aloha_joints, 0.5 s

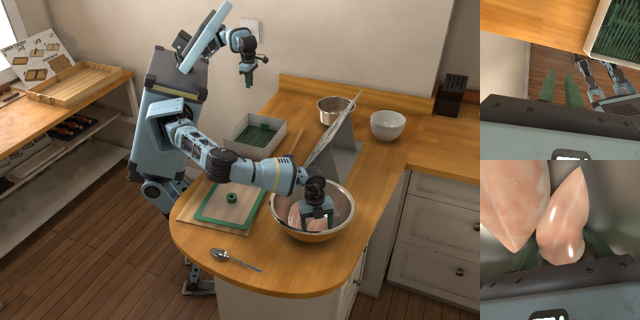R joints 118 63 -113 67 90 -72 -89, 538 -593 21, 8 -16 -98, 100 6 8, 79. L joints 130 60 -89 128 -71 98 40, 359 253 190, 0 0 -100, -50 -86 0, 18. Torso joints 456. Base. Camera 275 -1629 1107, 0 81 -59, 100 -5 -6
[2.261, 1.049, -1.548, 2.242, -1.244, 1.714, 0.692, 0.17, 2.054, 1.108, -1.970, 1.162, 1.570, -1.254, -1.559, 0.72, 0.456, 0.000, 0.000, 0.000]

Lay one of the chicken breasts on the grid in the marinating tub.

[2.263, 1.048, -1.547, 2.242, -1.243, 1.715, 0.693, 0.17, 2.000, 1.088, -1.912, 1.018, 1.755, -1.344, -1.721, 0.53, 0.455, 0.000, 0.000, 0.000]
